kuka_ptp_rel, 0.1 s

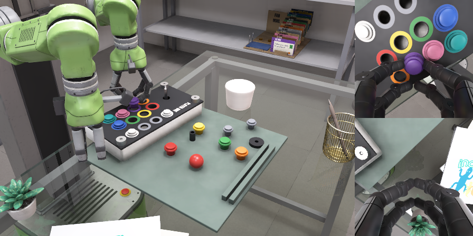R joints 7 -29 94 42 53 -140 90, 462 -248 113, -3 -2 -100, 73 -68 -1, 0, tips 18 -5 147, 18 6 147, -18 6 146, -18 -5 146. L joints -35 -45 87 67 126 140 -154, 346 16 83, 0 0 -100, -70 -72 0, 27, tips 19 21 146, 18 -22 146, -18 -9 142, -18 8 142. Torso joints 654. Base. Camera 912 -600 551, -47 69 -55, 84 55 -2

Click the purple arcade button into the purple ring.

L: PTP_REL {A1 0.05, A2 -0.21, A3 -0.14, A4 0.27, A5 0.10, A6 -0.13, A7 0.05}
L: GRIP(12.2)
